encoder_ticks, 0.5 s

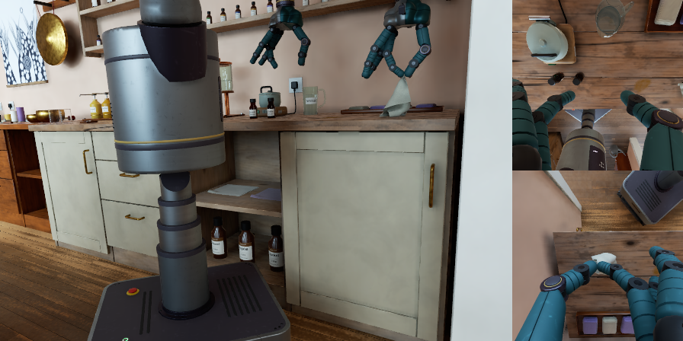R joints 0 62 20 63 -42 73 -104, 825 -79 1069, -8 -7 -99, -70 71 1, 0, tips 0 -15 233, 37 124 232, 0 11 234, -37 139 227. L joints -26 24 -50 114 0 42 113, 563 400 1157, 1 0 -100, 70 -71 1, 104, tips 0 68 232, 37 -160 210, 0 -65 234, -37 -164 207. Torso joints 241. Camera -14 -1203 992, 24 95 -20, 97 -25 -5
2047,2758,2276,2765,1565,2874,868,0,0,-15,233,37,124,232,0,11,234,-37,139,227,1757,2325,1473,3344,2050,2525,3337,104,0,68,232,37,-160,210,0,-65,234,-37,-164,207,241

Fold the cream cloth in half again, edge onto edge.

2046,2760,2276,2762,1564,2874,868,1,0,15,217,37,124,232,0,-33,210,-37,143,224,1757,2325,1473,3344,2050,2525,3337,105,0,67,232,37,-165,205,0,-65,234,-37,-163,207,241
